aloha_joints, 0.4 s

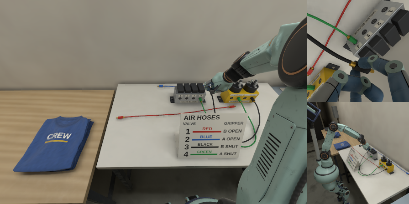R joints 31 17 105 35 32 -59, 505 -236 182, 46 1 -89, 89 3 46, 19, tips 0 28 102, 12 2 142, -12 2 142. Torso joints 281. Base. Camera 49 193 670, 66 -15 -74, -22 -98 0
[0.547, 0.303, 1.836, 0.613, 0.561, -1.032, 0.13, 0.000, 0.028, 0.102, 0.012, 0.002, 0.142, -0.012, 0.002, 0.142, 0.281, 0.000, 0.000, 0.000]

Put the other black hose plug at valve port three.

[0.394, 0.438, 1.841, 0.263, 0.456, -0.447, 0.03, 0.000, 0.028, 0.102, -0.005, 0.000, 0.132, 0.005, -0.001, 0.133, 0.281, 0.000, 0.000, 0.000]
